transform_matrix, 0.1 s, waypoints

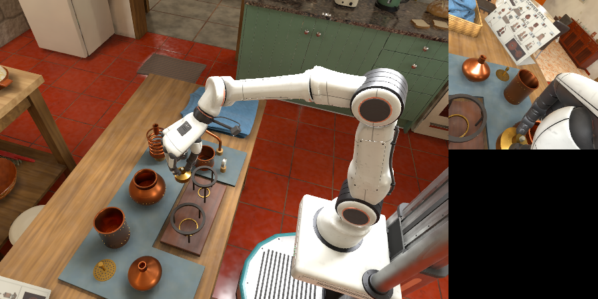R 612 15 216, 3 3 -100, 64 76 5, 5, tips 21 48 176, 22 84 178, 10 64 89, -14 60 80, -31 59 72. Base. Camera 376 557 998, 12 -65 -75, -96 -27 7
matrix: -0.766 0.643 0.031 0.612 0.643 0.765 0.034 0.015 -0.002 0.046 -0.999 0.216; gripper: 0.005; thumb: 0.021 0.048 0.176; index: 0.022 0.084 0.178; middle: 0.010 0.064 0.089; ring: -0.014 0.060 0.080; little: -0.031 0.059 0.072
base: 0.000 0.000 0.000

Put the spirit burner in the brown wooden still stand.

matrix: -0.762 0.646 0.040 0.589 0.648 0.760 0.049 0.061 0.001 0.063 -0.998 0.196; gripper: 0.000; thumb: 0.023 0.065 0.171; index: 0.025 0.069 0.173; little: -0.030 0.059 0.073
